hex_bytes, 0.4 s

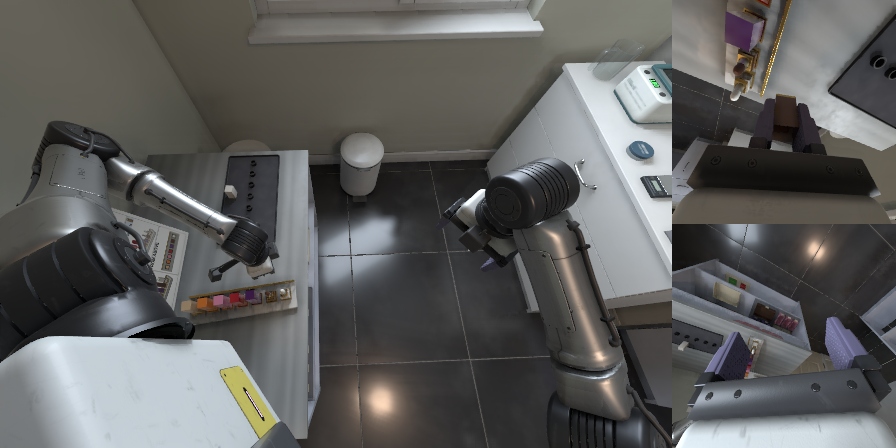R 241 475 172, 0 100 0, 65 0 -76, 94. L -188 715 193, 0 100 0, -34 0 94, 24. Base. Camera 856, 0 92 40, 100 0 0

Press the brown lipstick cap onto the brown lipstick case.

8008008008008008000008E05A48267F97F89BAD51800800800
